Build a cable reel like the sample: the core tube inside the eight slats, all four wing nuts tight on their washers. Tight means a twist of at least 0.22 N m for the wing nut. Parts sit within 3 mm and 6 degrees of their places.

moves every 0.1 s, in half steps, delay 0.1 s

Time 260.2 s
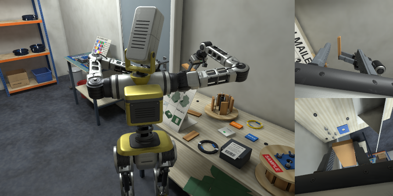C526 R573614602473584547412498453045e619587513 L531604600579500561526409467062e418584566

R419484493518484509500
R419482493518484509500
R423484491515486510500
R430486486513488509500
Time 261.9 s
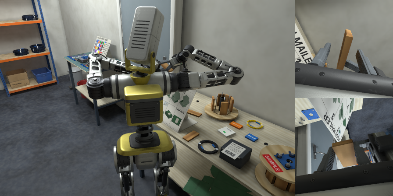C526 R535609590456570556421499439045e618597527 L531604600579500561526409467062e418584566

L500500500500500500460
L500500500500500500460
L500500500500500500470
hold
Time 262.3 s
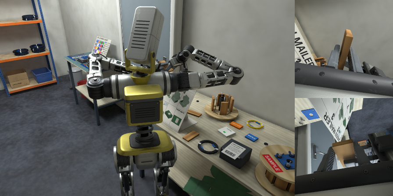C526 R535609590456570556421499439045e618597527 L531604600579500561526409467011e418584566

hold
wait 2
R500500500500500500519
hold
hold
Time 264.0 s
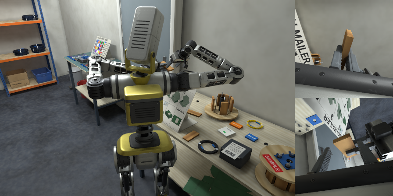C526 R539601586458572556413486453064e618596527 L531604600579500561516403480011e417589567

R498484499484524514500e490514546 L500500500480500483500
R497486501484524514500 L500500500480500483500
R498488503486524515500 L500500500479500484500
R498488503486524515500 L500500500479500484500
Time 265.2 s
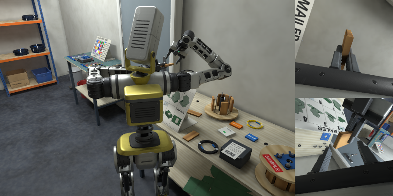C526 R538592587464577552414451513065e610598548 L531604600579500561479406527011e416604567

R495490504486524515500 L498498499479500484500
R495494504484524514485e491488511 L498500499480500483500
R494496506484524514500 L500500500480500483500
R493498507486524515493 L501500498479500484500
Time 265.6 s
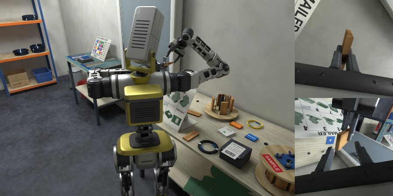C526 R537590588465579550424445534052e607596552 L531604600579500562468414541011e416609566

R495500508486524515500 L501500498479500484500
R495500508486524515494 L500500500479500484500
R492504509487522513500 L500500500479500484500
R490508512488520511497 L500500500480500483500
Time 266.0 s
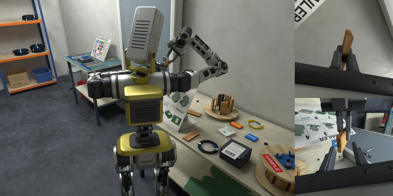C526 R536590590465581547438442553039e606596554 L531604600579500562459426553011e416614565

R490514512492516509500 L500500500482500484500
R490518512493510507500 L500498500484500487500
R490518512 L500500500488500492500
R491516511499502502500 L500500500492500495500
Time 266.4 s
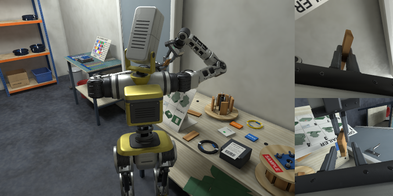C526 R534592592465582545449443564036e605597556 L531604600579500562451439563011e417619564

R495510504
L500500500
hold
hold
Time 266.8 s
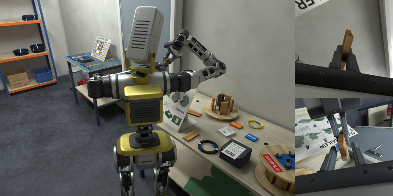C526 R533595593465582545450443565036e604598556 L531604600579500562450443565011e417619564

R500502500
R500504500
R500504500
hold
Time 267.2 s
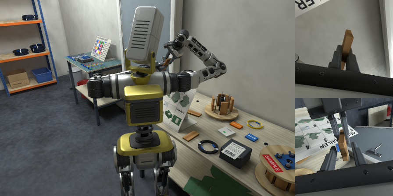C526 R533595593465582545450443565036e605598556 L531604600579500562450443565011e417619564

R500502500
hold
hold
hold
R500500500500500500464
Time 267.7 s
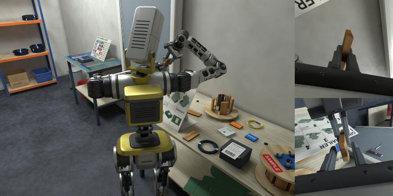C526 R533596593465582545450443565036e605598555 L531604600579500562450443565011e417619564

hold
hold
hold
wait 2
L500500500500500500540
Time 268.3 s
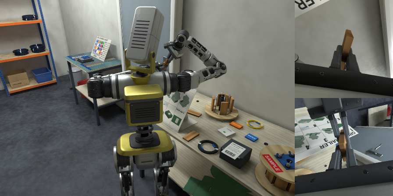C526 R533596593465582545450443565011e605598555 L531604600579500562450443565011e417619564

L500500500500500500540
L500500500500500500540
L500500500500500500522
hold
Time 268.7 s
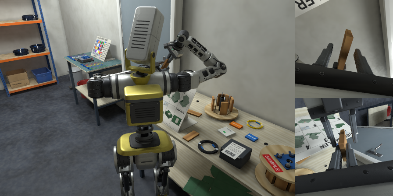C526 R533596593465582545450443565011e605598555 L531604600579500562450443565051e417619564

hold
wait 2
R505500503
R512500508
R521500516
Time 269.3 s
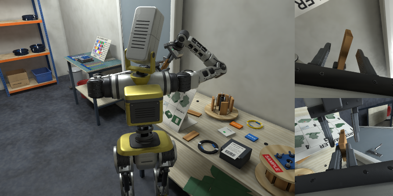C526 R533596594465582545450443565011e605598555 L531604600579500562450443565062e417619564

R529500521
R539504525498500499500
R548506526
R559508524496500495500
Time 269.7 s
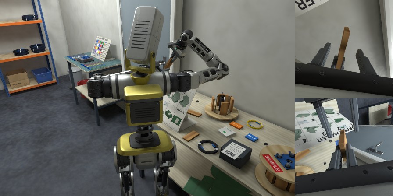C526 R540596598465582544449443565011e607599552 L531604600579500561450443565062e417619564

R566512519494500494500
R571516515493502493500 L500500500503500502500
R577518514491502492500 L500500500508500505500
R577520514491500492500 L500500500514500511500
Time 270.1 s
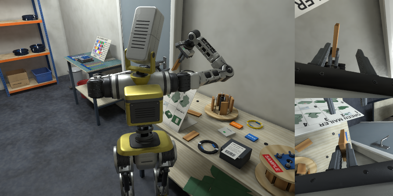C526 R555599602469586541448448568011e612599545 L531604600579500561450441564062e417619564

R574522514491500492500 L500500500519500515500
R574520514491500492500 L500498500526500519500e496468507
R574520514489500491500 L500500500528500523500e496462507
R573522509489500491500 L502500501530500524500e496464507
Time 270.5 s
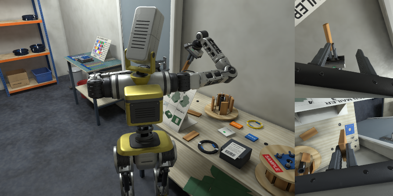C526 R571603605473590534444456571011e614599539 L531604600579500562458426553062e416615565

R572524506489502491500 L502500501530500524500e497468505
R572528503488502490500 L500500500530500524500e495468504
R570534502486500489500 L500500500530500524500e498466503
R569538500484500487500 L500500500530500524500e498466503
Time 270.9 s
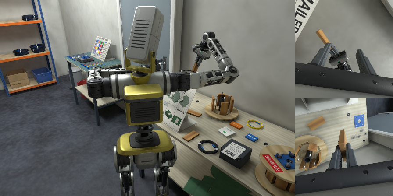C526 R586609607480594526442467575011e615599536 L531604600579500561473410534062e416607566

R569538497486500489500 L500500500530500524500e501468503
R569538497486500489500 L500500500530500524500e501466503
R569536497484500487500 L500498500528500523500e501464503
R568538498484500487500 L500500500528500523500e502466501
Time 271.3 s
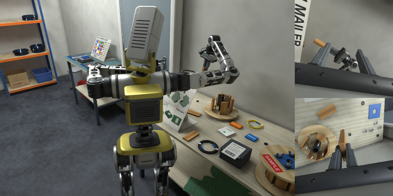C526 R601617606488598515440480577011e616599535 L531604600579500562490401513062e416600567

R568542498487500487500 L499500497531500522500e504466500
R565546499487502487500 L501500498531500522500e503466499
R556550498489502488500e498510506 L500500500530500524500e506466499
R542556501492502490500 L501500503530500524500
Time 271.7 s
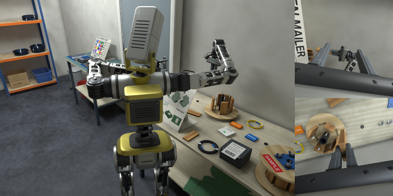C526 R615627606496600505439494579011e615600537 L531604600579500562507401490062e416593567

R531560501494502491500 L500500500530500524500
R520564499 L500502500530500524500
R511566498498500499500 L500500500528500523500
R504566498 L500500500525500521500
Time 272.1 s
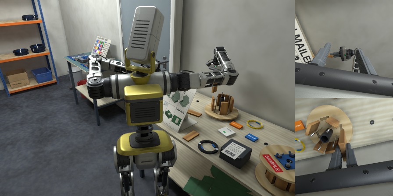C526 R622640606501600501440500580011e615602536 L531604600579500561524408469062e418586567

R499566497 L501498498522500517500
R498564499 L500500500516500513500
R497562501 L500500500511500509500
R498556499
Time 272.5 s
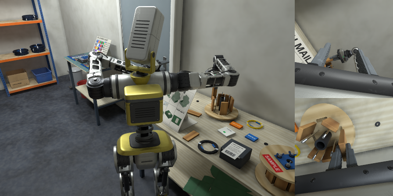C526 R622654605501600500440500580011e616603533 L531604600579500562534417456062e419582566

R501550498
R504540498
R504530498
R504518498
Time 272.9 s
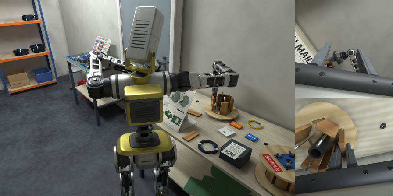C526 R622664605501600500440500580011e616604533 L531604600579500561535418455062e419581566

R502512497
R501506498
hold
hold
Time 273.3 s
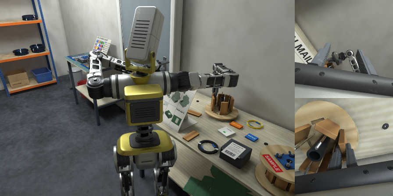C526 R622667604501600501440500580011e616605532 L531604600579500561535418455062e419581566

R501500498
R502502497
R505506496
R505508496
R503506495
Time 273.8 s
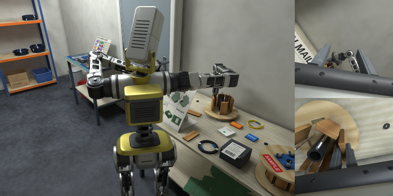C526 R623667604501600501440500580011e616604532 L531604600579500562535418455062e419581566

R502504497
hold
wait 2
R500502500
hold
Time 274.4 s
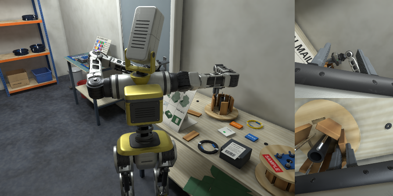C526 R623668603501600500440500580011e617604532 L531604600579500562535418455062e419581566

R500504500
R500506500
R500508500
R500508500
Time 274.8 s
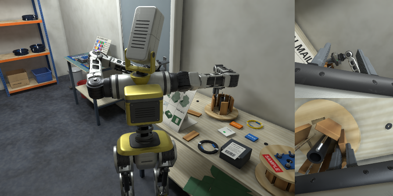C526 R623669603501600501440500580011e617604532 L531604600579500562535418455062e419581566

R500512500
R503508499
R501506498
hold
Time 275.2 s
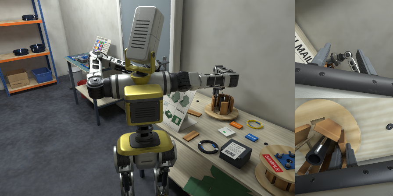C526 R623670603501600501440500580011e616605532 L531604600579500562535418455062e419581566

hold
R500506500498500499500
R500504500
hold
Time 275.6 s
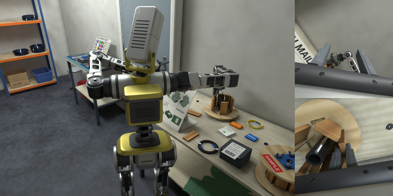C526 R623670603501600501440500580011e616605532 L531604600579500562535418455062e419581566

R501502498
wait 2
R501502498498500499517
hold
R500502500500500500500
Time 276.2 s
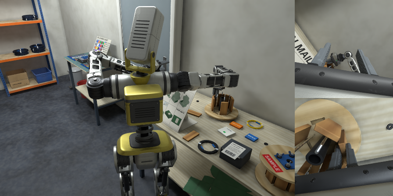C526 R624671603501600500440501580025e616605532 L531604600579500561535418455062e419581566

hold
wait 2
R501492503
R501484503
R499470502
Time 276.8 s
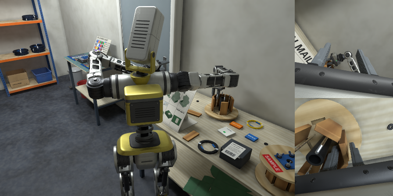C526 R624670603501600500440501580028e616605532 L531604600579500562535418455062e419581566

R500458500
R500448500
R498444499500498500505
R495448497501492498500
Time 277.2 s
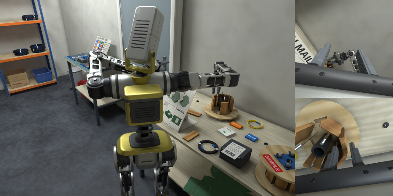C526 R624662603501600500440501580028e617603531 L531604600579500562535418455062e419581566

R492460495501488498500
R487476491500482500500
R483488489502474501503
R477496488503470499500
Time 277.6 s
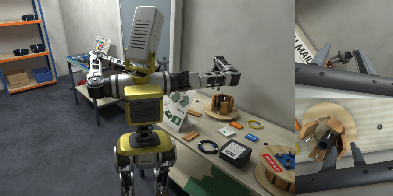C526 R622653602502600501433501574033e617601529 L531604600579500562535418455062e419581566

R475500486503470499503
R475502486503470499500
R476502485503468499504
R475502486503468499500
